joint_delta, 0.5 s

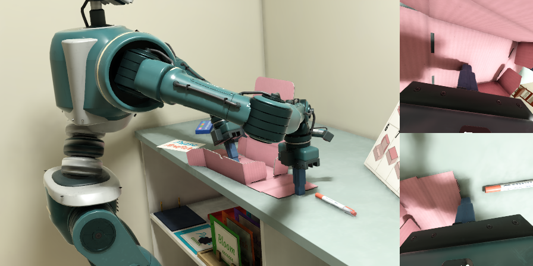R joints 62 53 -81 102 70 -81 45, 437 -256 812, 0 -1 -100, 8 -100 1, 0. L joints 83 34 -113 106 82 -41 78, 404 37 815, 4 -43 -90, 7 -90 43, 0. Torso joints 391. Base. Camera -323 -1408 1338, 38 89 -25, 91 -41 -8

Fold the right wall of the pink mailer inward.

R520500497508518492505501 L488493495487496507496500 T501 B500500500
